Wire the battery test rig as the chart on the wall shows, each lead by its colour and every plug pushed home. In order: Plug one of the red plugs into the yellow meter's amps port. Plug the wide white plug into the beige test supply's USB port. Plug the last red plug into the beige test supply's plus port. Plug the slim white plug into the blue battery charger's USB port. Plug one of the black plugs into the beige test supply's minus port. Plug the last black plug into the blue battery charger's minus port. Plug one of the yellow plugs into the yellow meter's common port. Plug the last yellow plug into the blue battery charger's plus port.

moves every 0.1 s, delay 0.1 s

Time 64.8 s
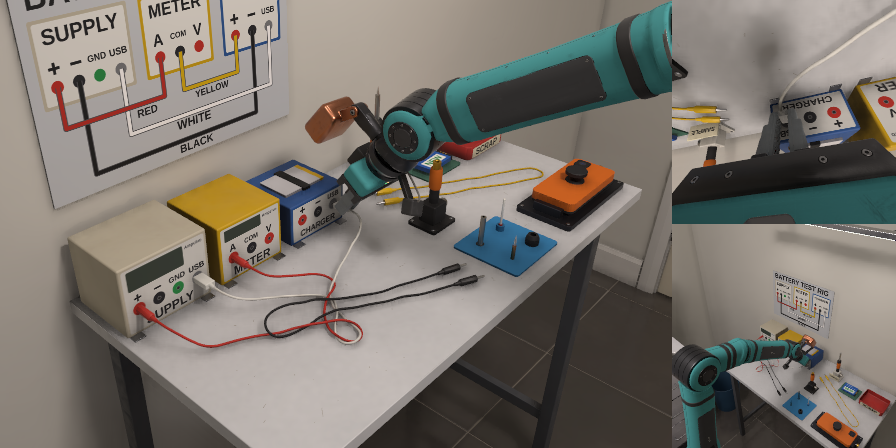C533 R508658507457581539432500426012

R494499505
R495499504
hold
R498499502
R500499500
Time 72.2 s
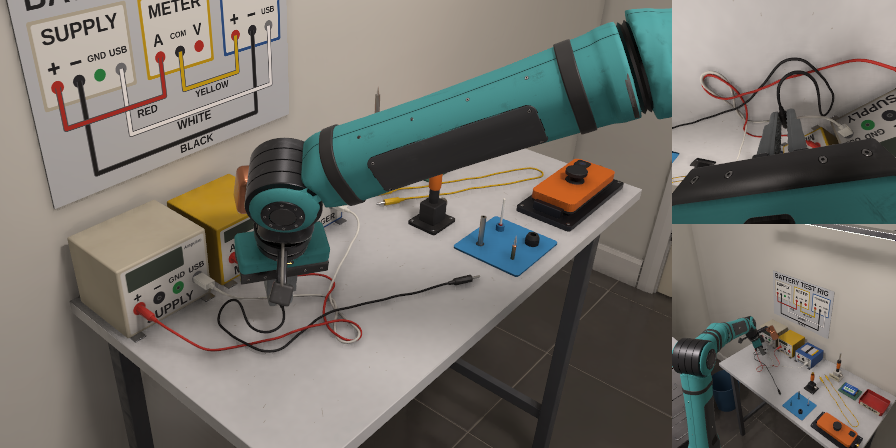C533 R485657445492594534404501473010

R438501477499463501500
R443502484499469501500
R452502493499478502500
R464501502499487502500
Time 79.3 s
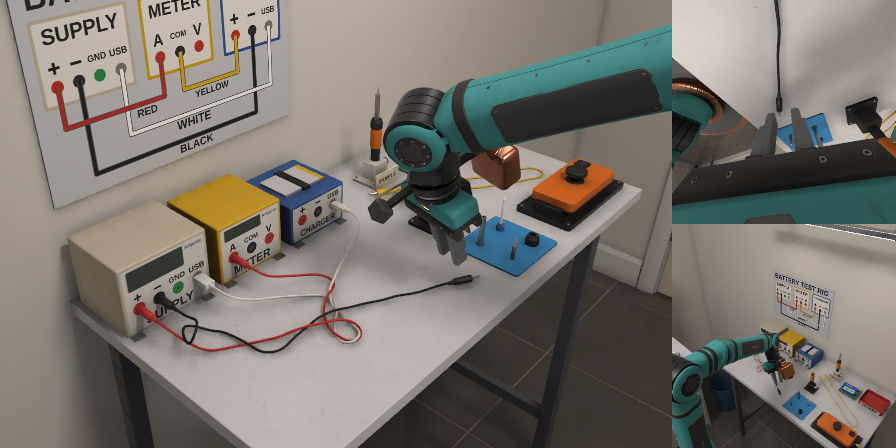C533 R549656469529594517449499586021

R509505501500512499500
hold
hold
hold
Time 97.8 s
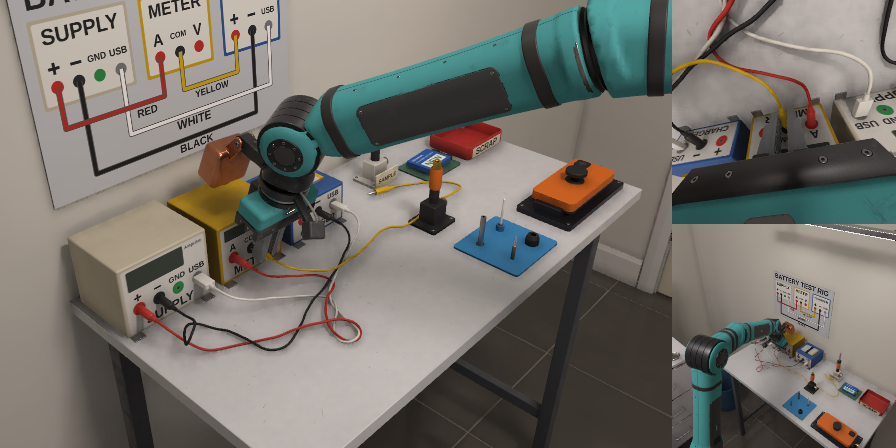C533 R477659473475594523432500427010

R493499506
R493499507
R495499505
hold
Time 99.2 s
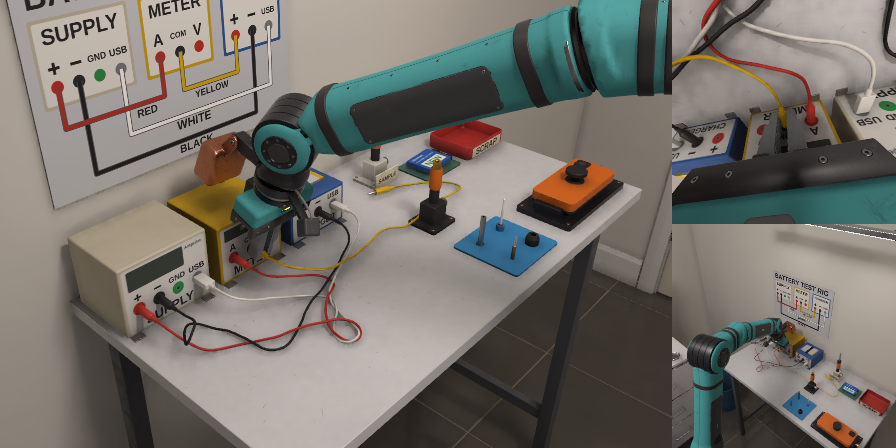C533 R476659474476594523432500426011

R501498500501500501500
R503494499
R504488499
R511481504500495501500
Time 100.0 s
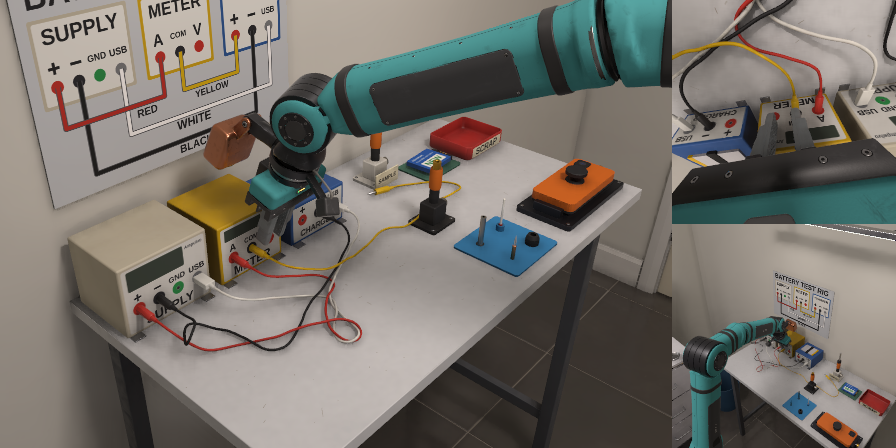C533 R481652478472594520441500419021

R549492563501476501500
R549497564501476501500
R550499565501476501500
R551500565501476501500
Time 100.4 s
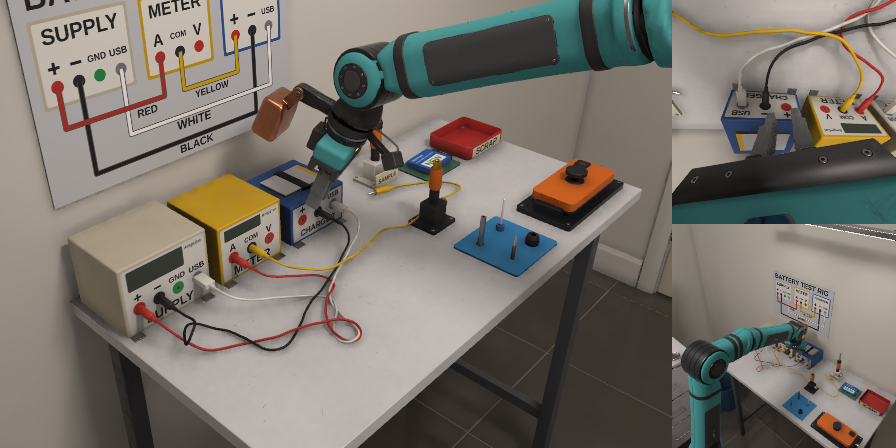C533 R498649499466593512467500406021

R553501565500476501500
R552503564500476501500
R551505563500476501500
R548508558501476501500
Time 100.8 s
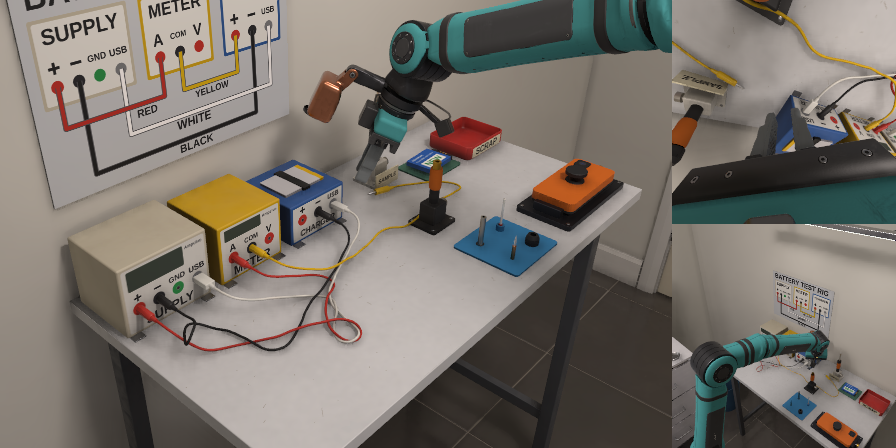C533 R517650521462592501496500400021

R543511552500476501500
R536513541500476501500
R527513530500476500500
R519512518500479500500
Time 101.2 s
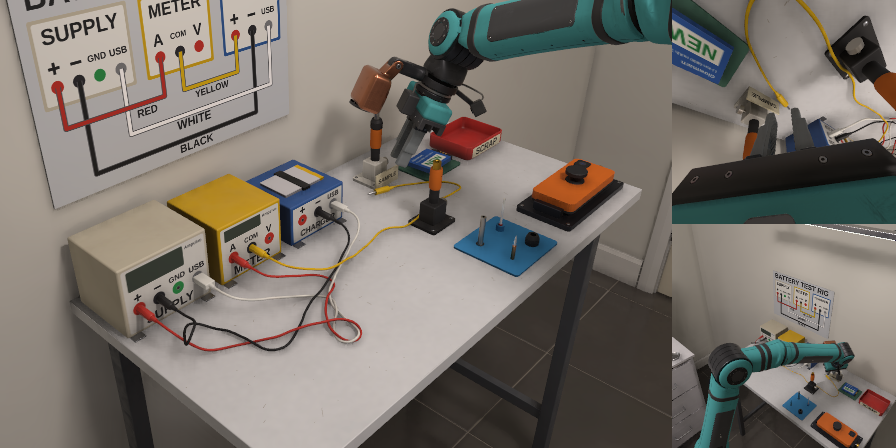C533 R533653539461592490525500403021

R511509509500484500500
R505506503500490500500
hold
R500500500
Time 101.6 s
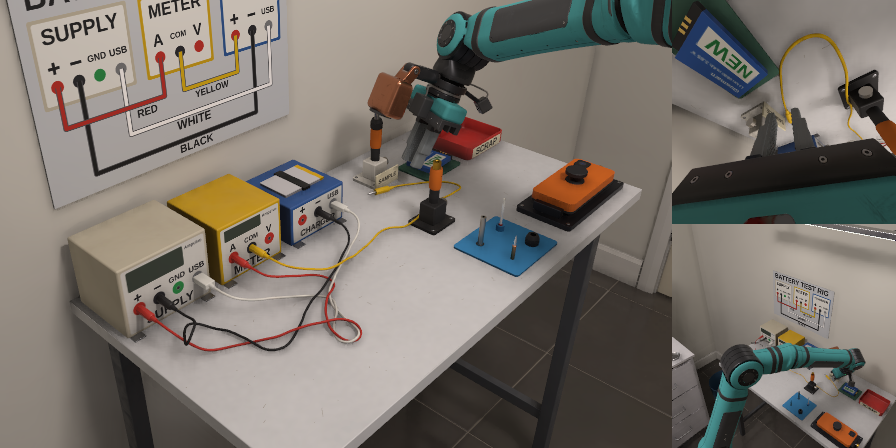C533 R538657544463591482545500411021

hold
hold
R501499499
hold
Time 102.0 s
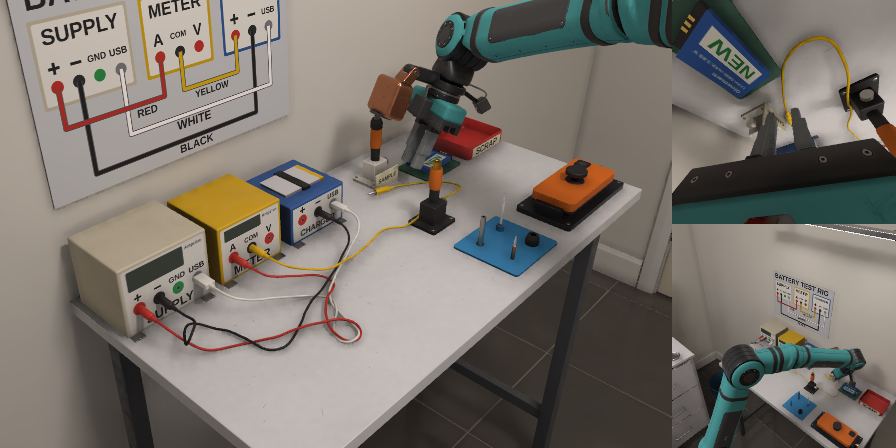C533 R538658544464591481546500411021

hold
hold
hold
R500498498
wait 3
R500509497500501500493
R499518496500502500500
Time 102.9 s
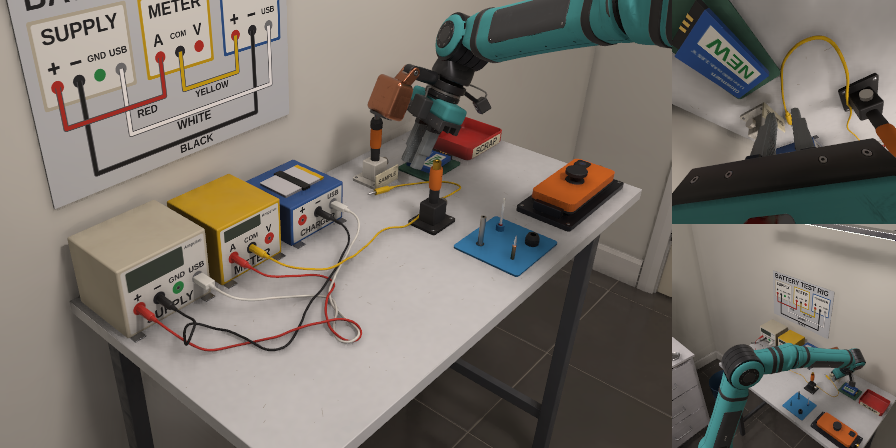C533 R538658544464591481546500411021

R499524496500503500500
R500521498
R501515499
R501510499
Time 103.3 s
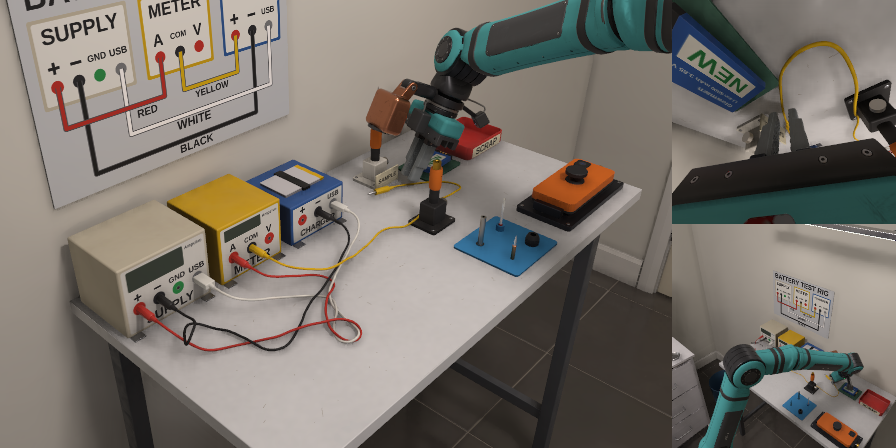C533 R538664543464591482544500410014

hold
hold
R500500499
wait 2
R500500499500501500486
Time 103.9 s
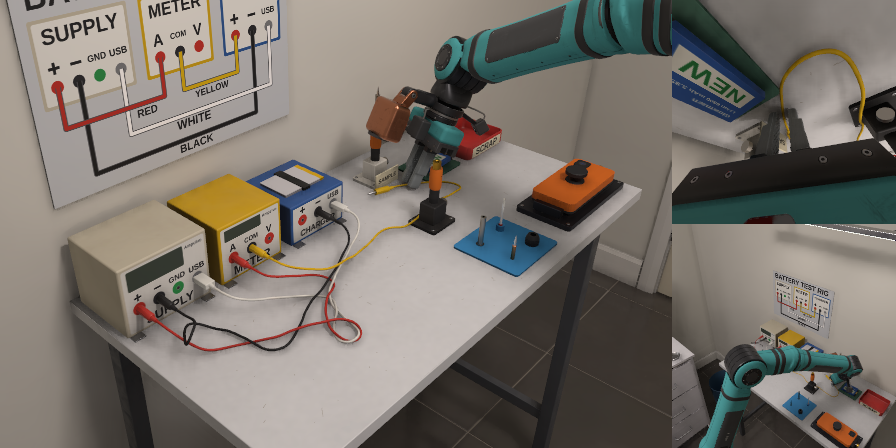C533 R538667543464591482543500410014

hold
hold
hold
R501498497
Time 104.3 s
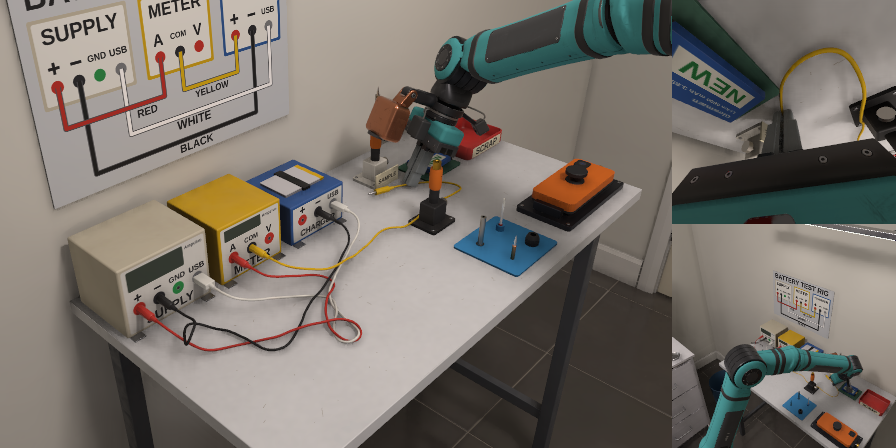C533 R538667543463591482543500410002

R502496494500502500500
R504494489500503500500
R506493484501504500500
R507495483501503500500
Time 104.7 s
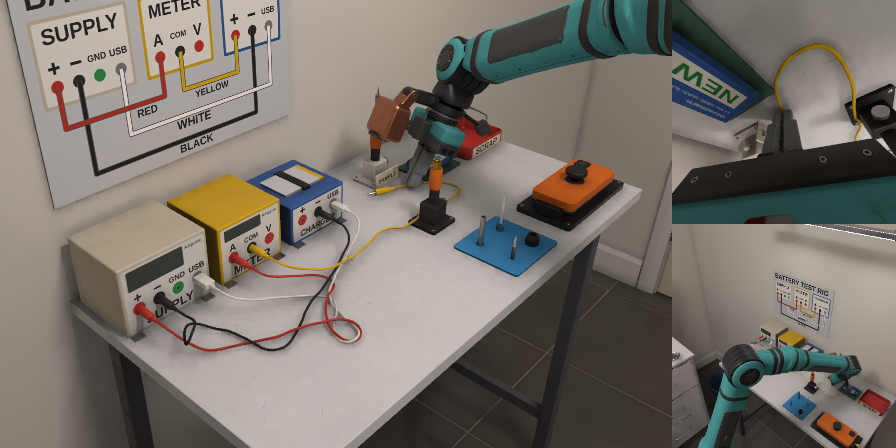C533 R539667541463591483541500409002

R507500484500504500500
R505502488
hold
hold
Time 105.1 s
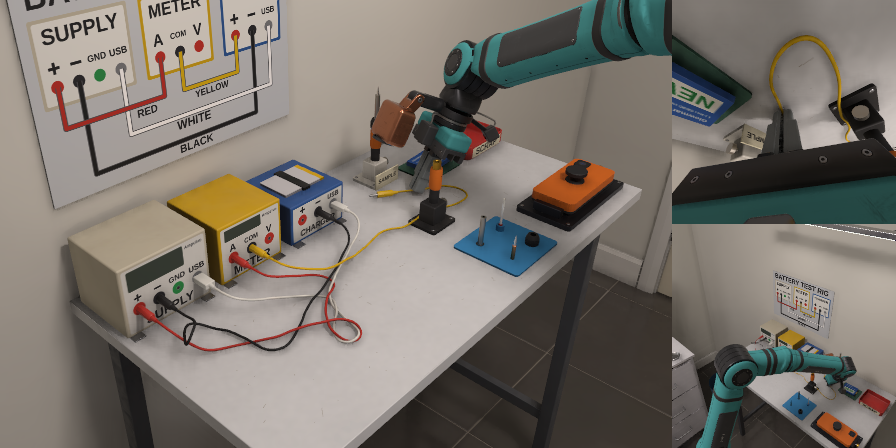C533 R541667536462591485537500407002

hold
hold
hold
R501498499500500500518
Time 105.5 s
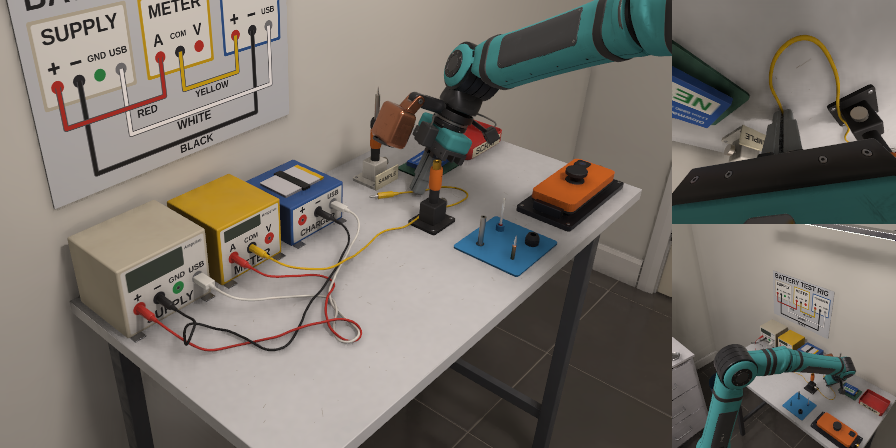C533 R541667536462591485537500407002

hold
hold
hold
R499498499
R497492498
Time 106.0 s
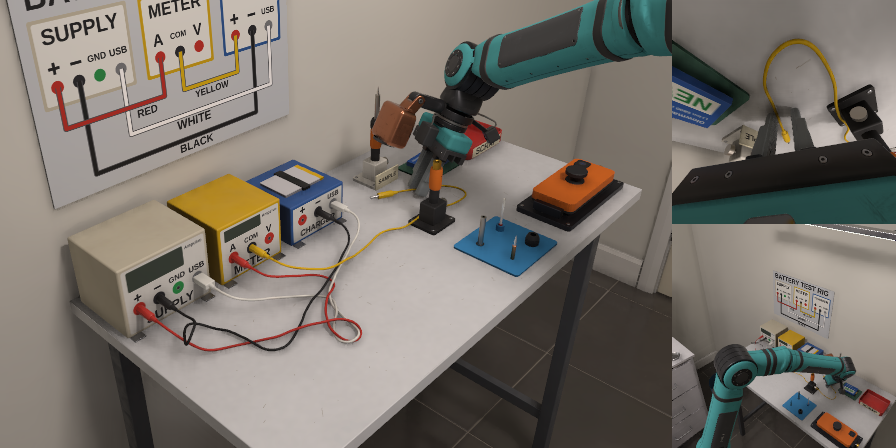C533 R541667536463591485537500407020

R493486497
R485480494501503500500
R477479492500506500500
R473482490500509501500
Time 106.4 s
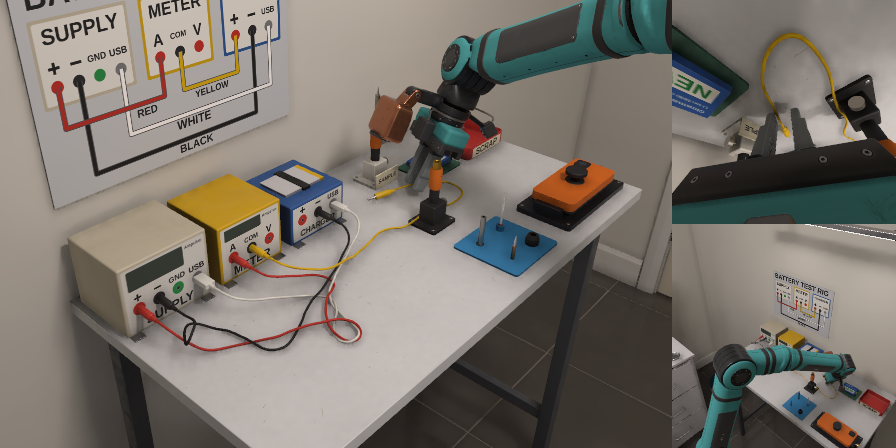C533 R538664536463592485536500407020

R474487491500509501500
R480492493500509501500
R486495495500508500500
R493497497
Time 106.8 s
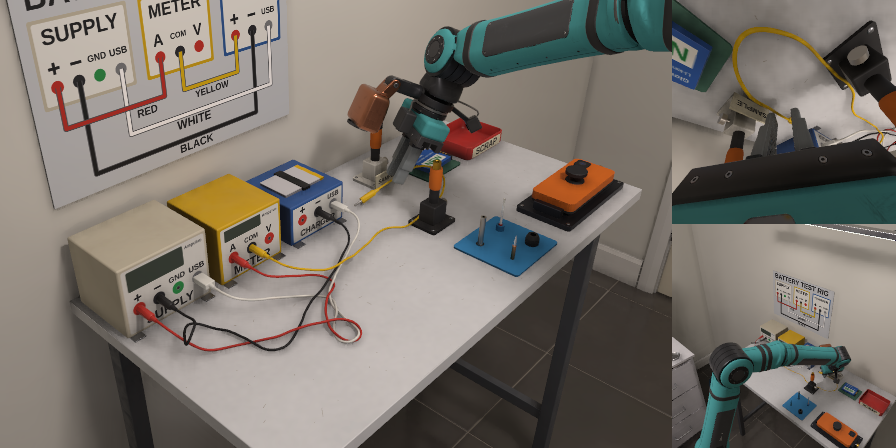C533 R529659533461591489526500403020

R497498498501503500500
hold
hold
hold
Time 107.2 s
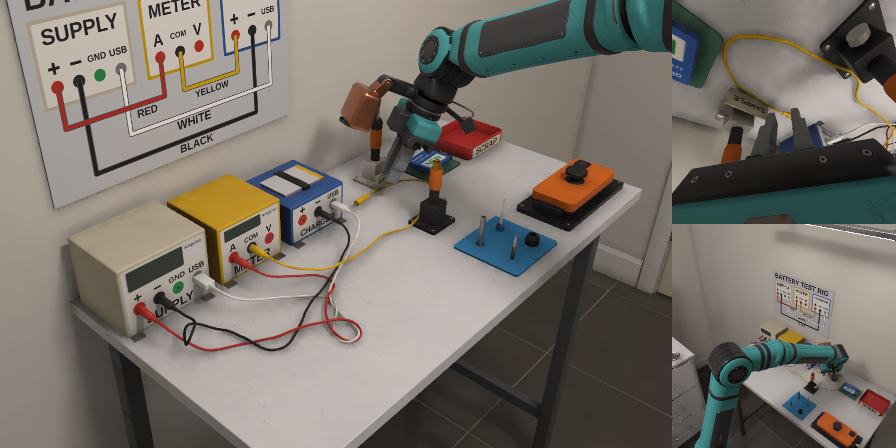C533 R527659533461591491521500402020

hold
R501498499
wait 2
R495493494500496499503
R490488488500492498500
R485485480501485497500
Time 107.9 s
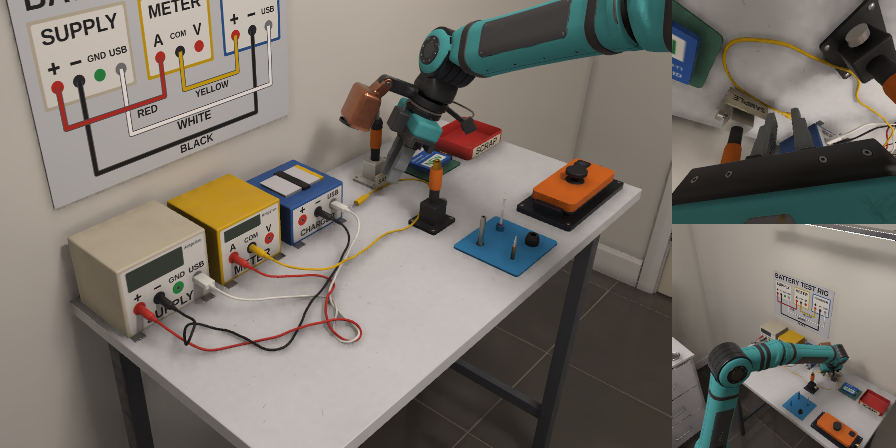C533 R527658533461592491522500402023

R484487475502481496500
R480494478502478495500
R478501484503477495500
R481509497503477495500
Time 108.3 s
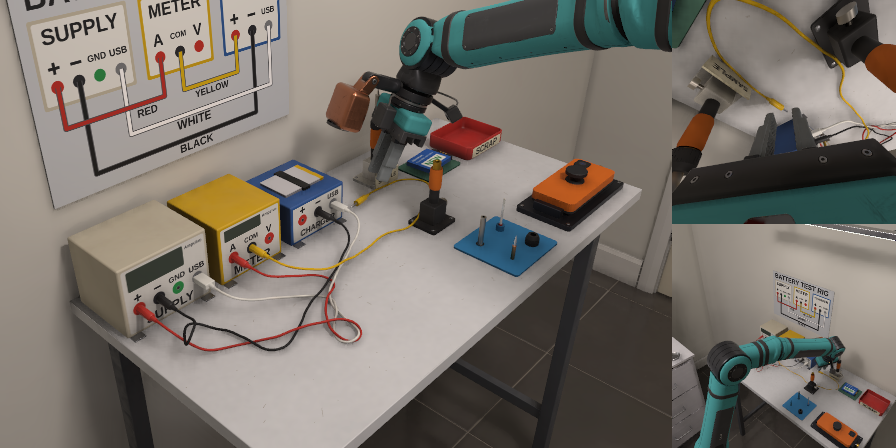C533 R521654526467593486541501409023

R487511507503478495500
R495510511502482496500
R498507509502487497500
R500502503501493499500
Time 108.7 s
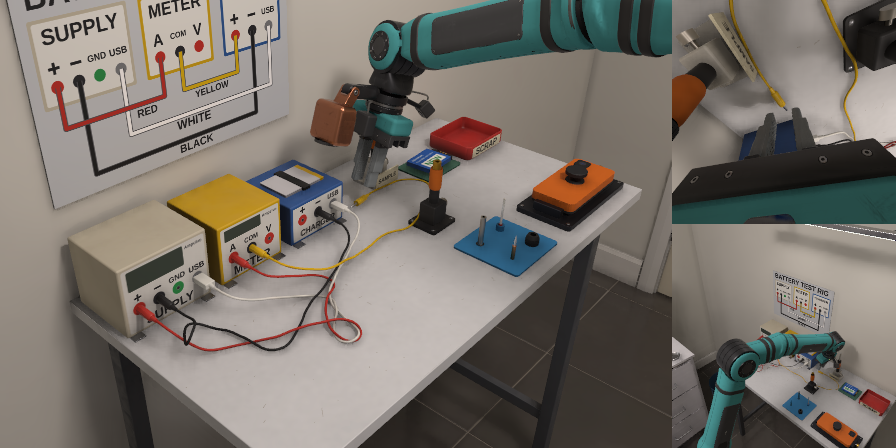C533 R516657526477596482562500421023

hold
hold
hold
hold
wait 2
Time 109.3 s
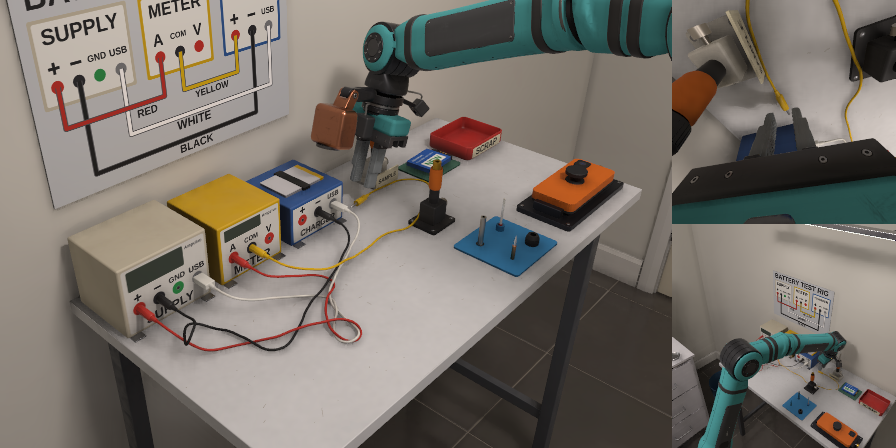C533 R516659528480596481569500427023

R500507500
R500515500500499500500
R500521500
R501520500
R501515499501499500500
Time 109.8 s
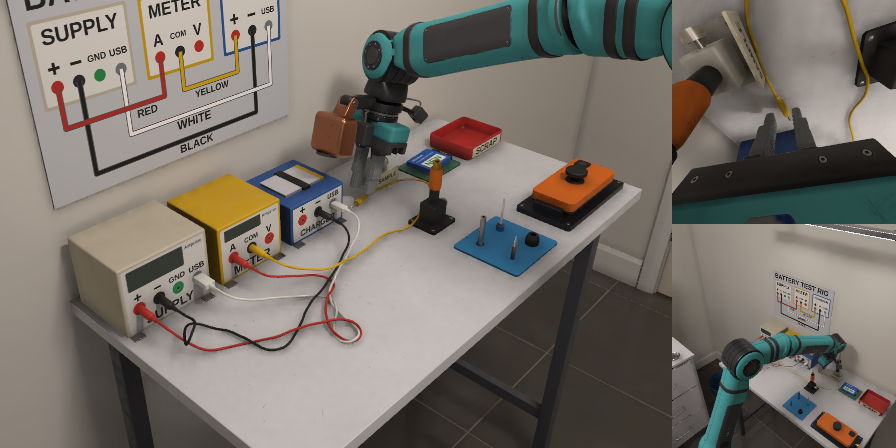C533 R516663528480596480569500428023

R501510498
R500505498
hold
hold
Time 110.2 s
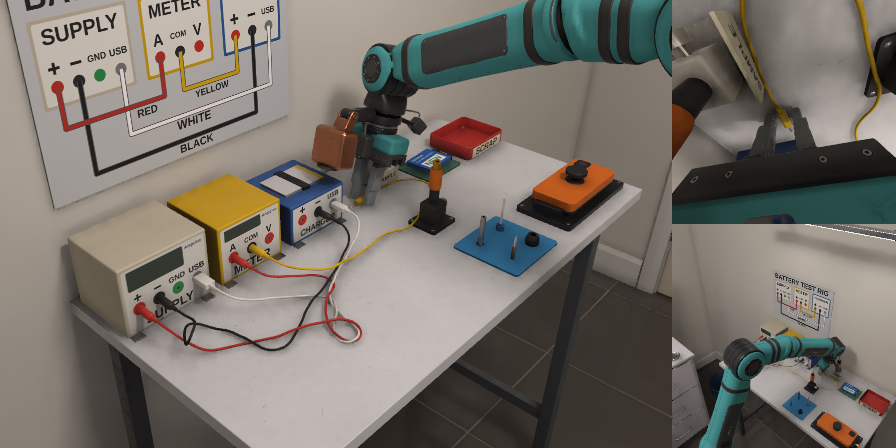C533 R516668528480596481570500428023

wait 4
R500500499500500500477
hold
hold
hold
R501497497
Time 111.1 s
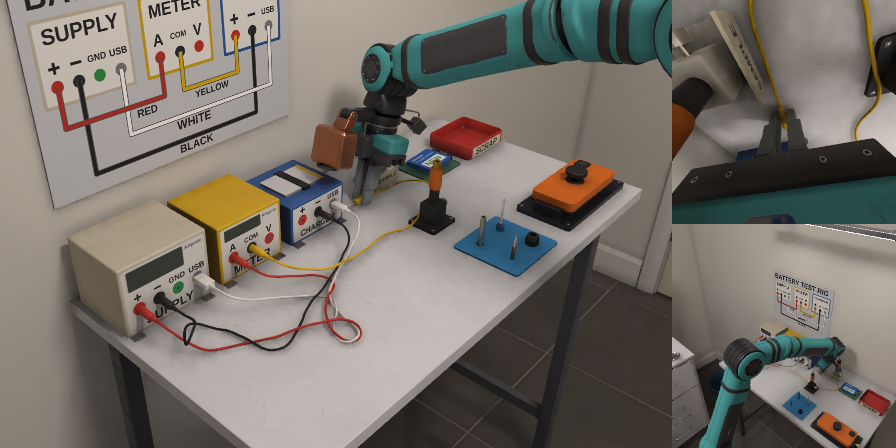C533 R516668528481596481570500428010

R502491495
R504483488500505500500
R506476480500515500500
R505474471500526500500
R502476466500535500500
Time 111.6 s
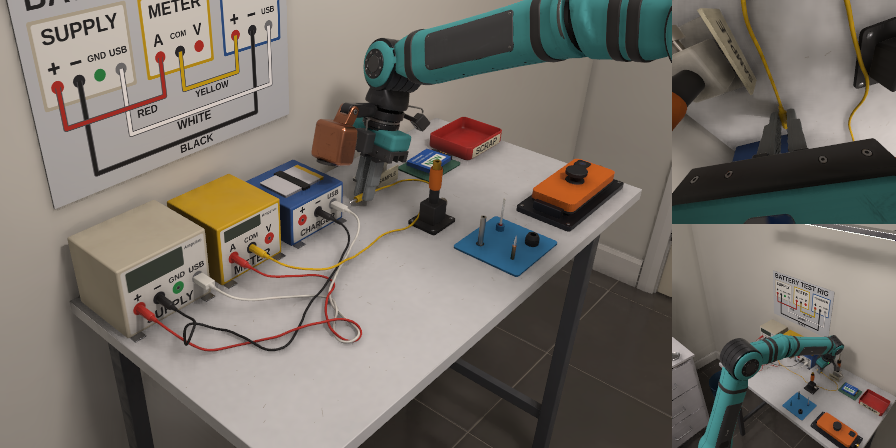C533 R517664525480596482565500424010

R498479464500540501500
R494483463500543501500
R490485462501544501500
R486486462501544500500
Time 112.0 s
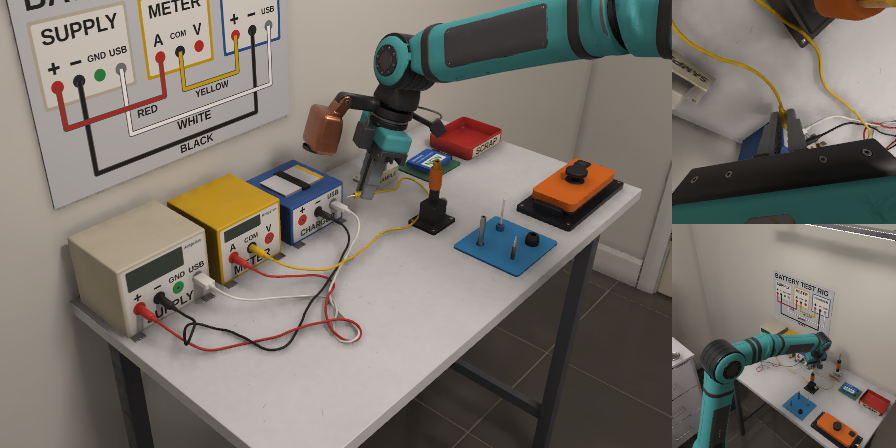C533 R516657515474596491531499405010

R481487463500544500500
R476488465500544500500
R473493468500543501500
R472499470501539501500
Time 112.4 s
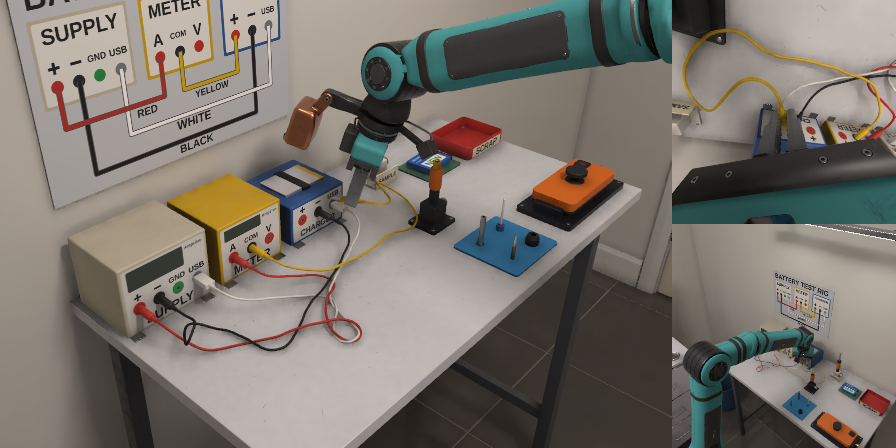C533 R510653502474596506478500402010

R477507472500532501500
R483516475500521500500
R490519482500512500500
R494516492
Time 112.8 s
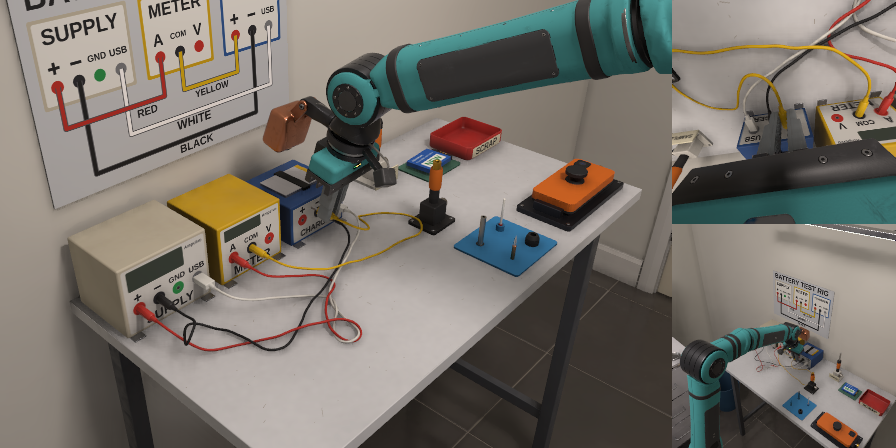C533 R500654492479596518436500423010

R497509498
R499504501
hold
hold
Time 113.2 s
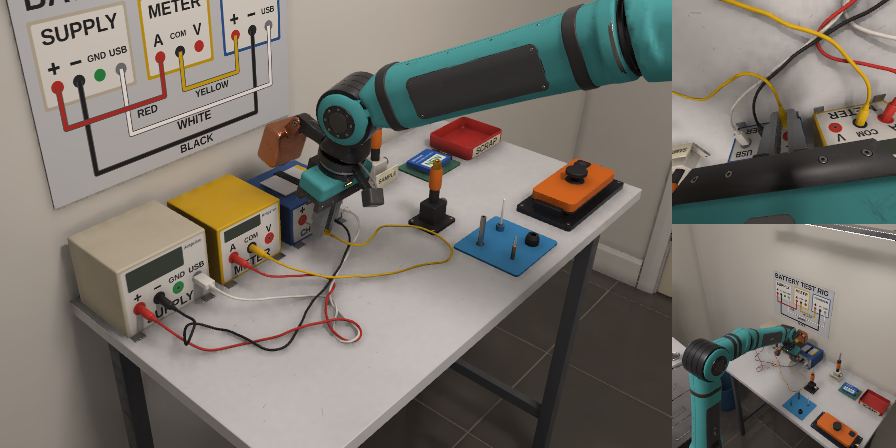C533 R498659490480596519433500426010

R501498500500501500500
hold
hold
hold
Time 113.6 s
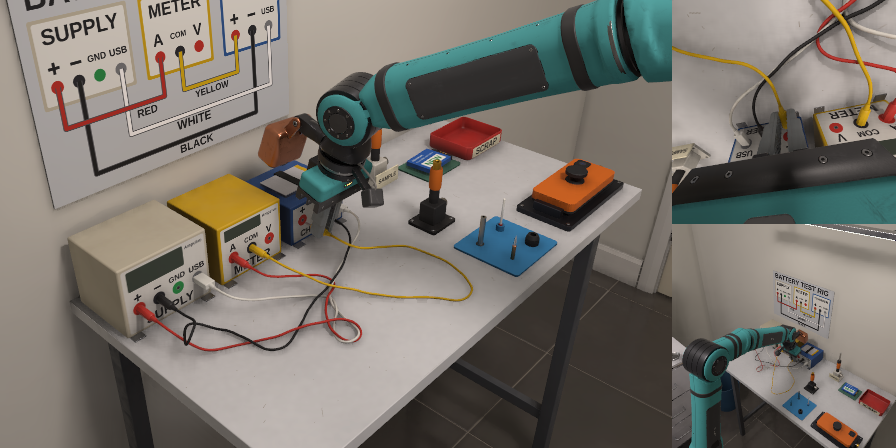C533 R498659490480596519432500426010

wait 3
R501499500
hold
hold
R498499502
R496499504
R494499506
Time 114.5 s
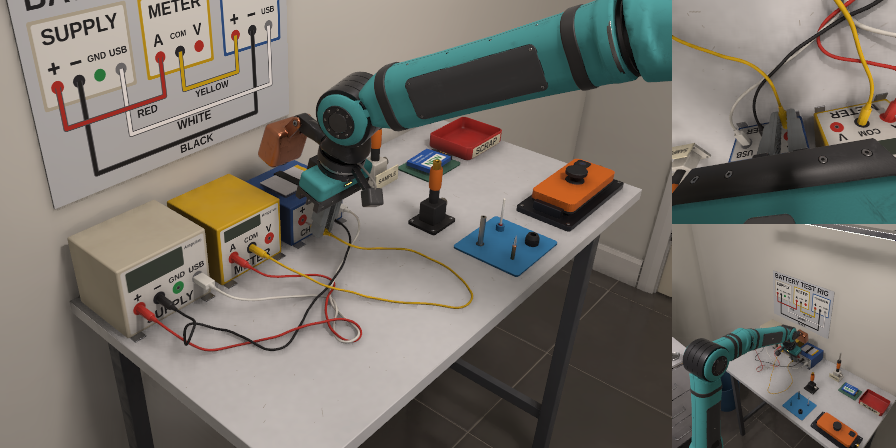C533 R498659490480596519432500426010

R495499505
R497499503
hold
hold
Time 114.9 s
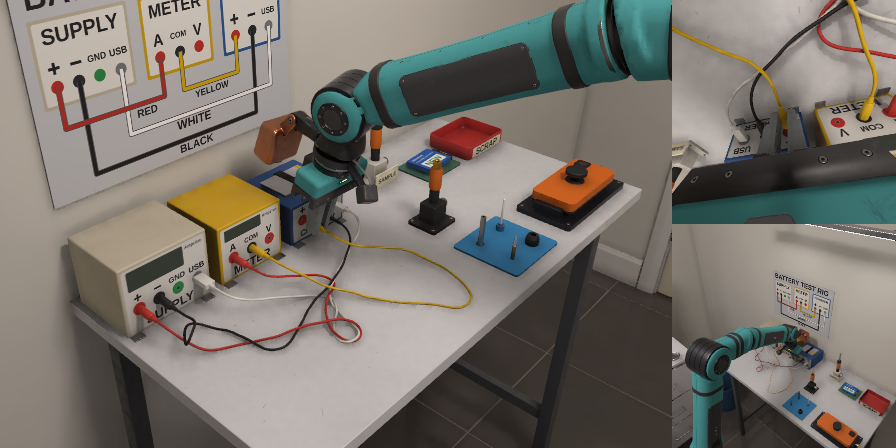C533 R497659492480596519432500426010

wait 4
R498499502
R496499504
R493499506
R493499506
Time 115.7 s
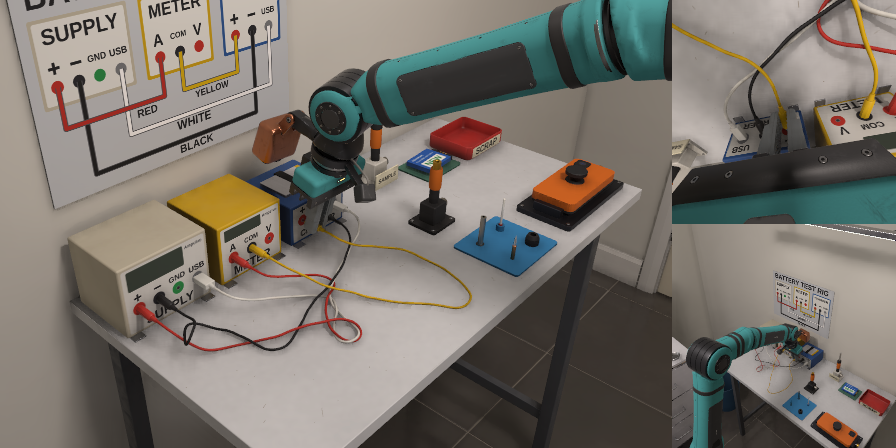C533 R496659493480596518432500426010

R493500506
R493500506
R494500505
R496500504
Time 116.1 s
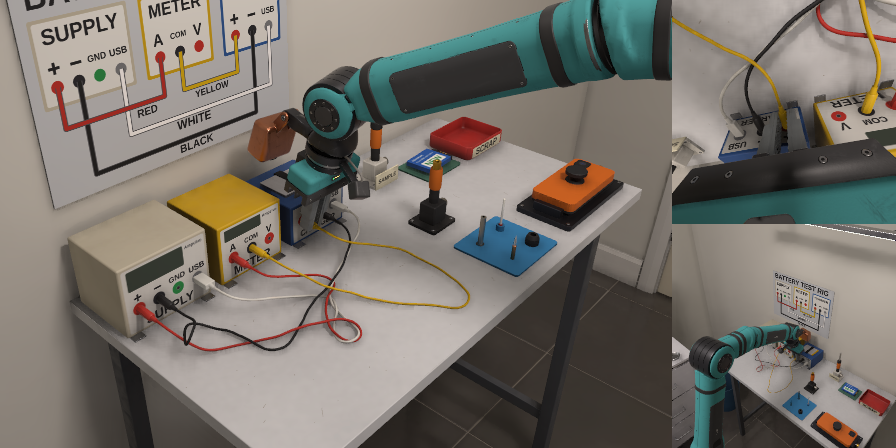C533 R494659494481597518432500426010

R498500503
R500500501
hold
hold
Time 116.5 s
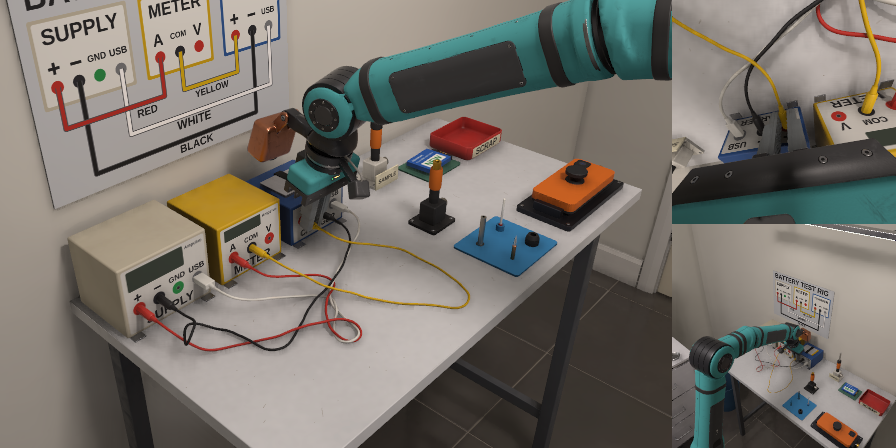C533 R494659494480596518432500426010

hold
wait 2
R500500501500500501515
R500500501500500501513
hold
